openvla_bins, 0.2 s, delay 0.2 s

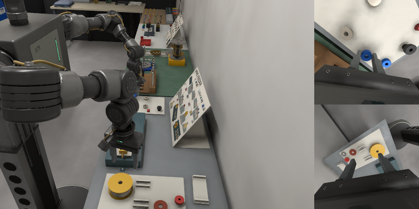R -106 187 793, -4 84 54, -95 -21 25, 66. L -147 -67 1587, -4 84 54, -86 25 -45, 32. Camera 1705, 4 -84 -54

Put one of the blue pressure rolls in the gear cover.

128 128 128 128 128 128 154 129 112 103 128 128 128 62
